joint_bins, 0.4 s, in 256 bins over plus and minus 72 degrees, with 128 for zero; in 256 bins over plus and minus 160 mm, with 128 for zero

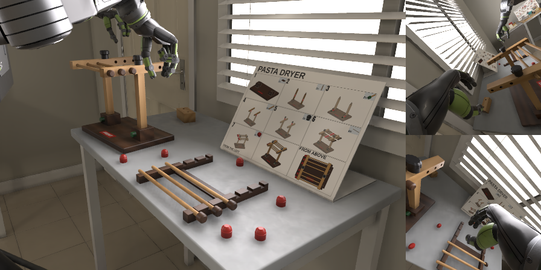R joints 103 58 -85 117 76 -74 44, 481 -199 271, 1 -2 -100, 96 28 0, 22, tips 15 28 124, 24 65 126, 6 65 125, -10 40 66, -22 39 60. L joints 98 82 -80 90 137 -65 -50, 472 355 337, 24 -35 -91, -52 75 -42, 46, tips 15 -16 124, 23 -77 125, 6 -77 125, -10 -40 66, -21 -39 59. Torso joints 470. Base. Camera 257 -1054 401, 35 88 -33, 93 -37 0

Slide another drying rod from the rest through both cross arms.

116 143 118 122 122 150 112 59 128 128 128 128 128 128 128 128 128 128 128 128 128 128 128 128 128 128 128 128 128 128 123 128 128 128 128 128 128 128 128 128 128 128 128 128 128 128 127 128 128 128
